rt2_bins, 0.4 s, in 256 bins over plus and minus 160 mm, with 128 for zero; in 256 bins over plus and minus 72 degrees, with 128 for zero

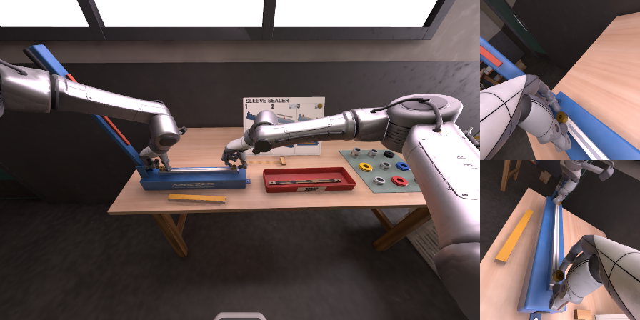R 636 20 91, 1 -2 -100, 33 94 -1, 13, tips 16 30 122, 18 71 124, 7 47 79, -11 44 70. L 623 324 93, 1 -1 -100, -32 -95 1, 13, tips 16 -30 123, 18 -71 123, 7 -46 76, -11 -43 68. Base. Head 0 40. Camera 142 1 549, 76 0 -65, 0 -100 0

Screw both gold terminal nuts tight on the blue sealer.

0 128 129 128 129 128 198 224 128 128 128 128 128 128 128 128 128 128 128 129 128 127 128 128 128 199 224 128 128 128 128 128 128 128 128 129 128 128 129 128 128 128 128 128
